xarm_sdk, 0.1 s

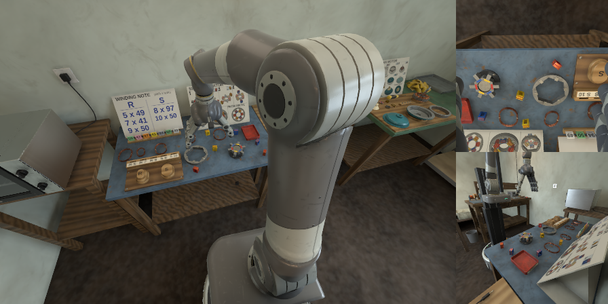R 529 115 361, 1 0 -100, 0 100 0, 152, tips 0 -92 176, 30 90 178, 0 90 178, -30 90 178. Base. Camera 10 141 870, 63 -13 -76, -20 -98 0
arm.set_servo_cartesian([529.1, 115.1, 360.9, -180.0, 0.3, -180.0])
arm.set_gripper_position(850)
arm.move_thumb(0.0, -92.3, 176.1)
arm.move_index(30.3, 90.1, 178.2)
arm.move_middle(0.0, 90.1, 178.2)
arm.move_ring(-30.3, 90.1, 178.2)
base.move(0.0, 0.0, 0.0)

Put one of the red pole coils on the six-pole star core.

arm.set_servo_cartesian([532.7, 115.1, 359.0, -180.0, 0.0, -180.0])
base.move(38.4, 0.0, 0.0)
